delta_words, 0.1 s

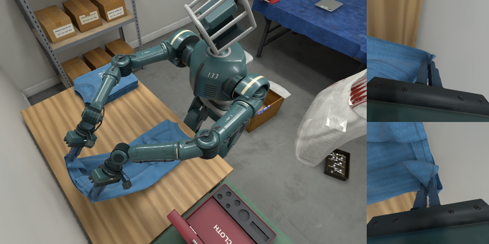R -463 859 466, -50 72 -49, -55 -70 -46, 7. L -332 861 312, -55 72 -43, -54 -70 -47, 5. Base. Camera 1871, 0 80 60, 100 0 0

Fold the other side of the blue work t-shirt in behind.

R left 1 tipaway 0 open 1 L up 1 close 5 B500500500
